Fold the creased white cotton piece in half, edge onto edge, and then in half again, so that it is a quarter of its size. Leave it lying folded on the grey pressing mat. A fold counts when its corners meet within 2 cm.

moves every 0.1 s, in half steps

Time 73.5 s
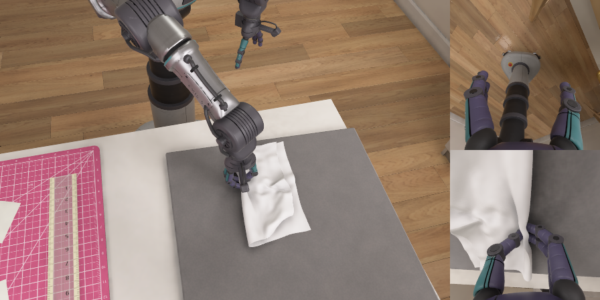C555 R514659346509600502402510482000t500495597i508506597m492506597e474593381 L520651431500600500448500415083t500550596i508451597m492451597e541592479

Rt500506500i500494500m500494500
Rt500506499i500493499m500493499
R500500500t500503499i500492499m500492499
Rt500508496i500493497m500494497
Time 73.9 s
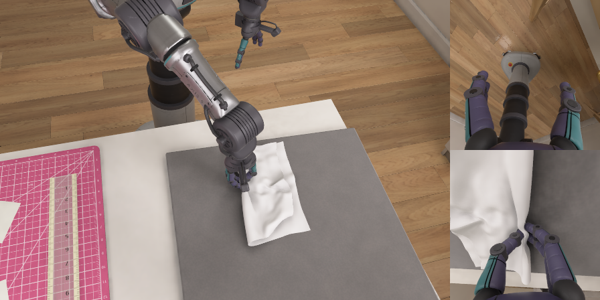C555 R514658346509600502402510482000t500495598i508504599m492504599e474593381 L520651431500600500448500415083t500550596i508451597m492451597e541592479

Rt500514493i500489495m500490495
Rt500520489i500486492m500486492
Rt500520489i500485492
hold
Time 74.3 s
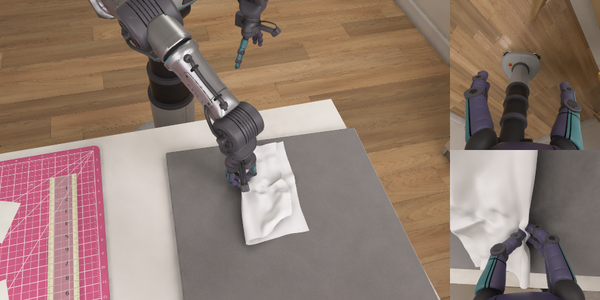C555 R514658346509600502402510482000t500497598i508504598m492504598e474593381 L520651431500600500448500415083t500550596i508451597m492451597e541592479

hold
R496500500
R492500502
R489498501
R487498501
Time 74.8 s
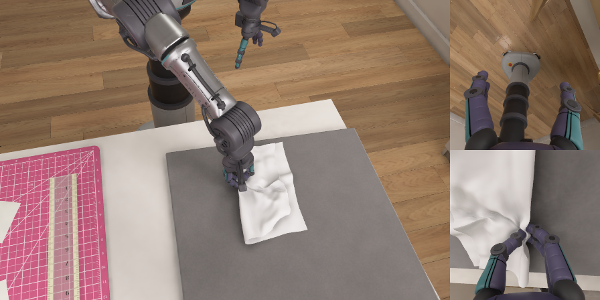C555 R513658346509600502402510482000t500497598i508504598m492504598e473592381 L520651431500600500448500415083t500550596i508451597m492451597e541592479

R484498503
R481498502
R478498501
R476496500
